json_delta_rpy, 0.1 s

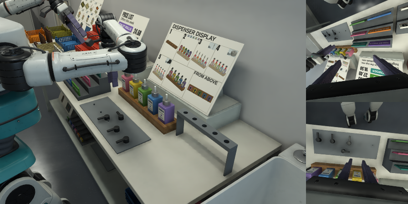R 456 -129 967, 1 0 -100, 33 94 0, 38. L 540 174 1090, 21 -60 -77, 41 77 -48, 128. Base. Camera -177 -895 1445, 66 55 -51, 64 -77 0

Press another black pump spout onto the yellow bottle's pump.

{"right": {"position": {"x": -13.4, "y": -6.3, "z": -10.2}, "rotation": {"roll": 0.0, "pitch": 0.1, "yaw": -0.5}}}
